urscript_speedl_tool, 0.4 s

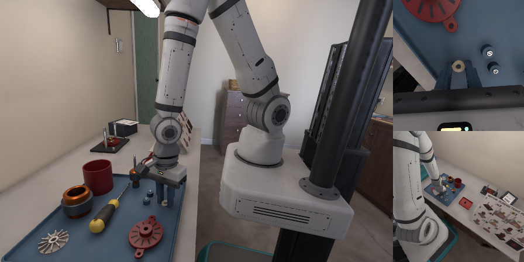R -70 368 447, 0 100 0, -90 0 43, 23. Base. Camera 1164, 2 31 95, 100 -6 0

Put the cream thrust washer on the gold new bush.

speedl(in_tool([0.001, 0.000, -0.040, 0.00, 0.00, 0.00]), a=5)
rq_move(210)
set_base([0.000, 0.000, 0.000])
